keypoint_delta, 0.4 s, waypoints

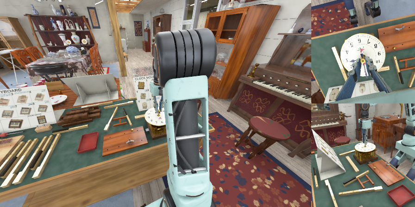R 20 425 536, 0 100 0, -93 0 -37, 17. Base. Camera 603, 0 58 81, 100 0 0

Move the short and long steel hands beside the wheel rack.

R371489424491500497509501503 B500500500
